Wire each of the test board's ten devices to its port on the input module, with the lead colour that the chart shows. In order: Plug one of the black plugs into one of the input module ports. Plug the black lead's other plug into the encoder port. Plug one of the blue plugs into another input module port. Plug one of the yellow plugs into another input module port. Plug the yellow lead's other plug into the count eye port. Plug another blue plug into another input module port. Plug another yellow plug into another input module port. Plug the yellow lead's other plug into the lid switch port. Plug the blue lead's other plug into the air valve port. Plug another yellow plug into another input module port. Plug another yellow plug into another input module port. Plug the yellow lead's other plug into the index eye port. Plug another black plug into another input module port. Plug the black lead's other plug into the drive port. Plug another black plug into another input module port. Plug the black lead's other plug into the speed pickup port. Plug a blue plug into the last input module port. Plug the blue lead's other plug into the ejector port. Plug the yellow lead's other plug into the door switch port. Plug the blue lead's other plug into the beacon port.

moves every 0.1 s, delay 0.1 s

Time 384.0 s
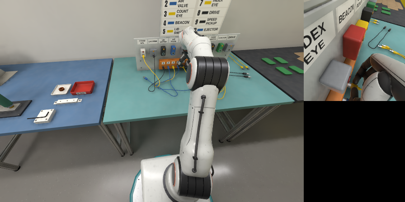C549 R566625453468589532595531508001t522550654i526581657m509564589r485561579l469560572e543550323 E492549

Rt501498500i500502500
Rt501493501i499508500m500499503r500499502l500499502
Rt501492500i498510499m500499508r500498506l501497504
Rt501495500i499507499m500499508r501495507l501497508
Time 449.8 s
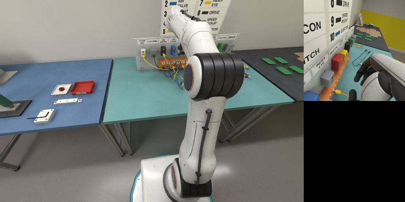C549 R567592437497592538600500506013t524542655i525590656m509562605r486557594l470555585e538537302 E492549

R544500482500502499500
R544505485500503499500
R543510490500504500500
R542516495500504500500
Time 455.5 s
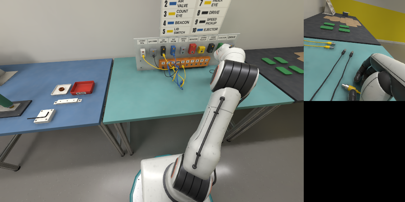C549 R649634429512592537595500468013t524542655i525590656m509562605r486557594l470555585e563553321 E492549

R505500498500505500500
R502499498500503500500
R500498499
hold
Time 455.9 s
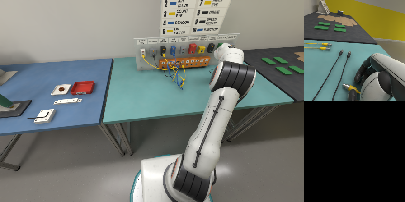C549 R650634428514592536593501463013t524542655i525590656m509562605r486557594l470555585e564554322 E492549

hold
hold
hold
hold
hold
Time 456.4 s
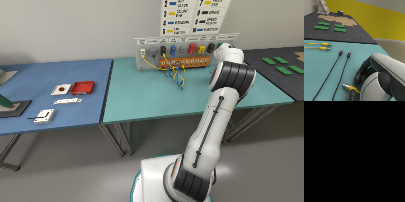C549 R650634428514592536593501463013t524542655i525590656m509562605r486557594l470555585e564554322 E492549

R499499499500501500500
R499500499500503500500
R499500500499505500500
R499500500499505499500
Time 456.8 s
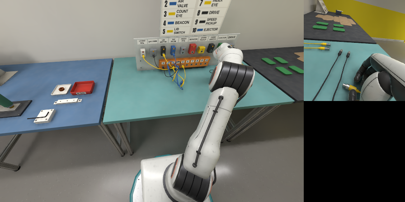C549 R650634428515593535591501459013t524542655i525590656m509562605r486557594l470555585e564556324 E492549

R498500500500504499500
R498501500
R499501499
R499501498
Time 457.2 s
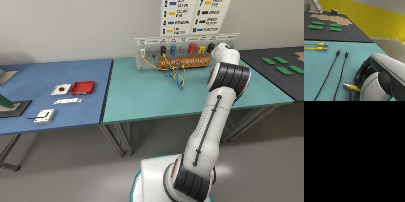C549 R650635429517593534590500456013t525543654i525590656m509562605r486557594l470555585e564557325 E492549

R500501498
R500502499
R499499499
hold
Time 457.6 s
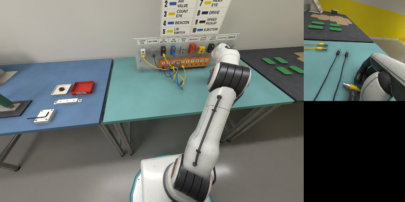C549 R650635428517593534590500456012t525543654i525590656m509562605r486557594l470555585e564557325 E492549

R500499499
Rt499500501
hold
hold
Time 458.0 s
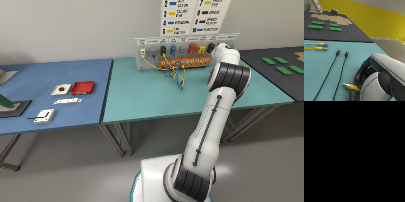C549 R650635428517593534590500456012t524543655i525590656m509562605r486557594l470555585e564557325 E492549

Rt499502500i500498500
Rt500505500i501495500
hold
Ri500495500
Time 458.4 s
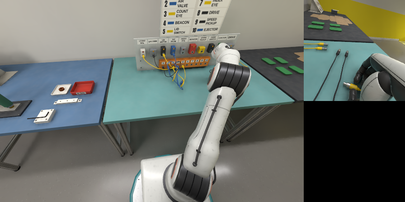C549 R650635428517593534590500456008t524546655i525587656m509562605r486557594l470555585e564557325 E492549

Rt500502500i500495500
Ri500495500
Rt500502500i501495500
Rt499503500i500498500
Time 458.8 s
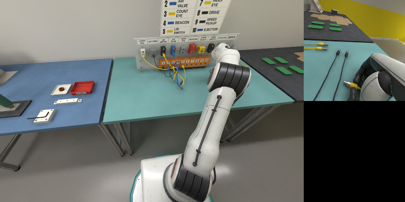C549 R650635428517593534590500456002t525549654i526582657m509562605r486557594l470555585e564557325 E492549

Rt500502499i501498499r500500499
Rt500505498i501495497m500500496r500500496l500500497
R500500499t501508496i502491495l501500496
Rt501506497i501493496m500500495r500500496
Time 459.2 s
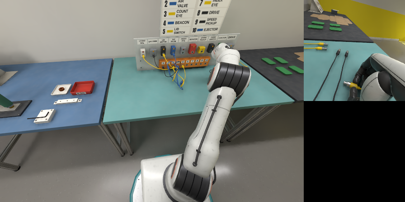C549 R650635428517593534590500456000t525550654i526580656m509562602r486557591l470556582e564557325 E492549

Rt501507497i501493497m500500495r500500496l501501496
Rt500503499i500496499r500500496
R499500499i500497499m500500496r500501496l501501497
Rm500500496r500501496l500501497
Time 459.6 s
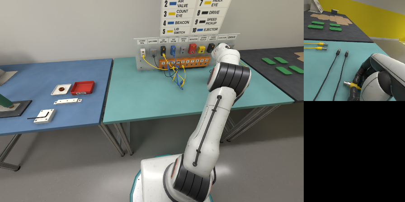C549 R650635428517593534590500456000t525550654i526580656m509562597r486557586l471557578e564557325 E492549

Rt500505499i501495498m500500496r499501496l500501497
Rt500506498i501494497m500500496r499501496l500501497
Ri501493497m500501496l500501497
Rt501507497r500502498l500501498
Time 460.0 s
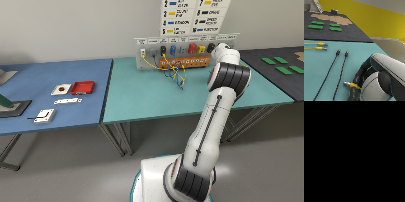C549 R650635428517593534590500456000t525550654i526580656m510563591r486558581l470558574e564557325 E492549

Rt501508497i502492496m500501498r500502498
Rt501509497i502491496l500501499
Rr499502499
hold
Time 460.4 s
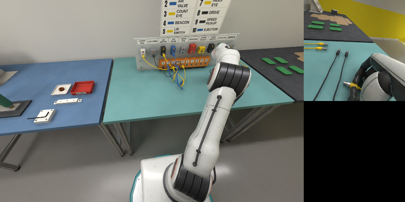C549 R650635428517593534590500456000t525550654i527580656m510564589r485561580l469560572e564557325 E492549

hold
R500496499
R499492499
R496487499500498501500t501508497i501492496
R491483498501496502500t501505498i500495498m500501499
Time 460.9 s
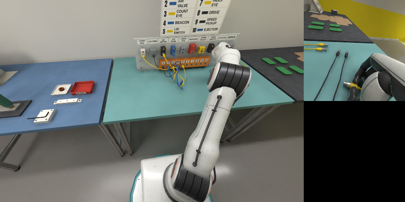C549 R649633428516593534590500457000t525550654i526580657m510564589r485561580l469560572e564556324 E492549

R482480496501493503500t501504498i500496498
R473479495502489504500
R467479497502487505500
R465482498502488505500t501506497i501494497
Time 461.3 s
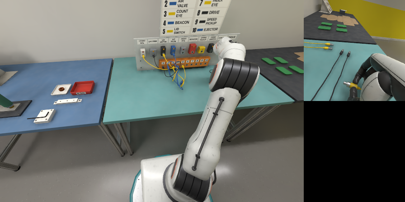C549 R638624427505592538595506471001t525550654i526580657m510565588r485561580l469560572e559547316 E492549

R464488500501490506500t501507497
R463493501501491506500t501508497i501493496
R464498503501492506500t501509497i501492496
R464500504501492506500t501508497i501493496
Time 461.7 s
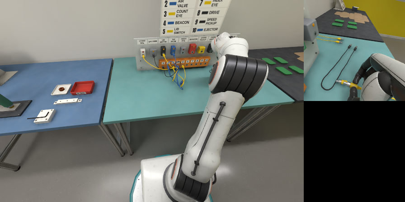C549 R621621429493592539598514484001t525550654i526580656m510565588r485561580l469560572e554542309 E492549

R464502504500492506500i501492496
R463501504500493506500t502509496i502491496
R463500504500493506500
R463500505501493506500
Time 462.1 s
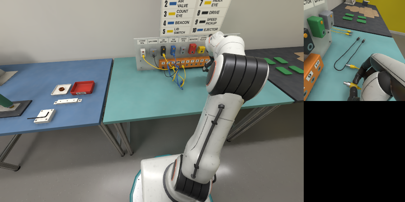C549 R607622431483591538598521494000t525550654i526580657m510565588r485561580l469560572e551541307 E492549

R463501506501494506500
R463502506499495505500
R464504508498497504500
R464506512499498503500
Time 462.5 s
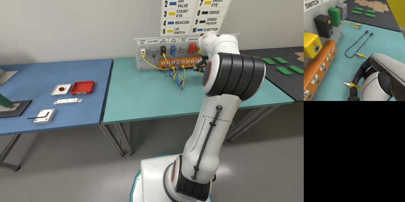C549 R588623434473589536596529502000t525550654i526579657m510565588r485561580l469560572e547540307 E492549

R468506517499499503500
R474502521499500502500
R485501519
R494500515500500501500
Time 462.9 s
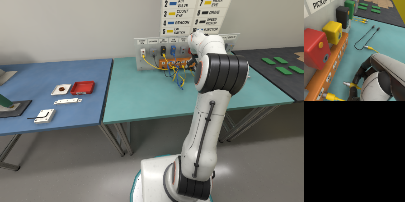C549 R576625443471589534595531501000t525550654i526579657m510565588r485561580l469560572e545544314 E492549

R500499511
R501499509
R500499507t501508497i501493496
R500499504t501505498i500495498
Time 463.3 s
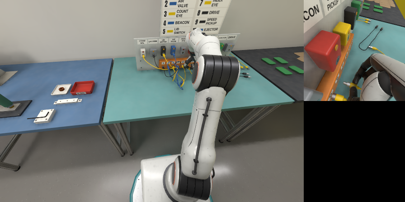C549 R576626447470589534595531502000t525550654i526579657m510565588r485561580l469560572e546547319 E492549

R500498503t501504498i500496498
R500499501
R499500500m500499501
hold
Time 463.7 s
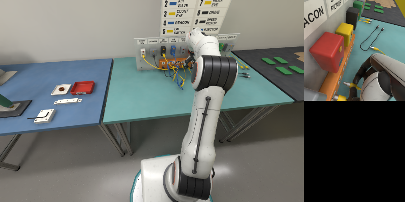C549 R576625448470589534595531502001t525550654i526580657m510564589r485561580l469560572e546547319 E492549

hold
hold
R501499500500499500500
R501498501500497500500
R501498501499497500500
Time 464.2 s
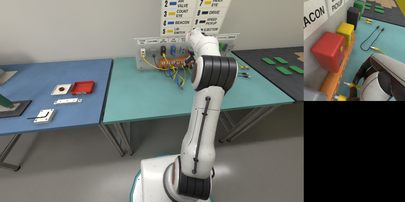C549 R576625449469589534595531504001t525550654i526580657m510564589r485561580l469560572e546548320 E492549

R501497501499497500500
R501498502500497500500
R500498503500498500500
hold
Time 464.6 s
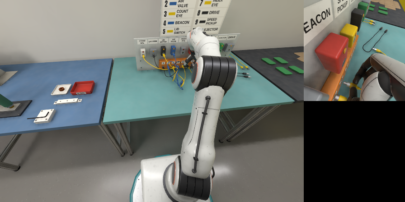C549 R576625450468589531595531507001t525550654i526580657m510564589r485561580l469560572e547549321 E492549

R499499501
R500499501
R500499502
hold
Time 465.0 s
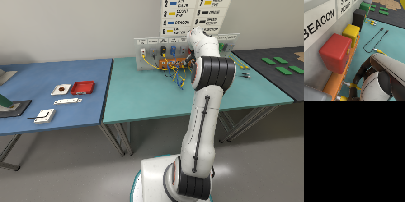C549 R576625451468590531595531507001t525550654i526580657m510564589r485561580l469560572e547549322 E492549

R500498500
R500498500
R500499501
hold
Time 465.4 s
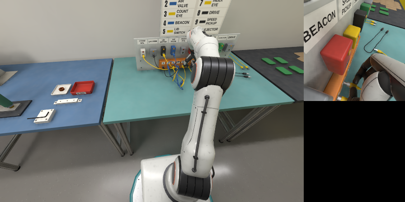C549 R576625451468590531595531507001t525550654i526580657m510564589r485561580l469560572e547550323 E492549

R499498501
hold
hold
Rt501505498i501495497
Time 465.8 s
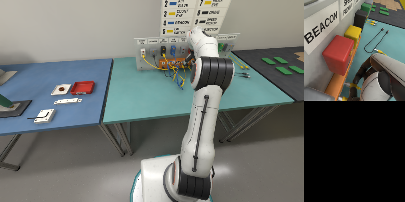C549 R576625452468589531595531507000t525550654i526580657m510564589r485561580l469560572e547550323 E492549

Rt501506498i501494497
R500499499
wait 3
Rt501505498i501495497
R500499500
R500500501t501506498i501494497
hold
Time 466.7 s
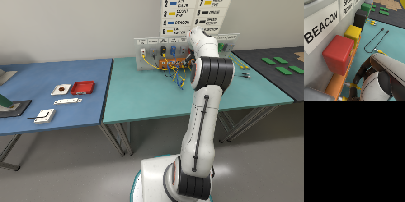C549 R576625452468589531595531507000t525550654i526580656m510564589r485561580l469560572e547550323 E492549

Rt501508497i501492496
R499499501t502509497i502491496
R499499502t502510496i502490495
Rt502511495i502489494
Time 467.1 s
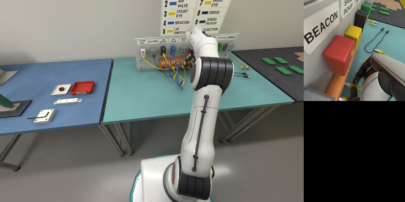C549 R576625452468589531595531507000t525551654i526580656m510564589r485561580l469560572e547550324 E492549

Rt502512494i502487493
R499499502t503512495
Rt503513495
R498499502
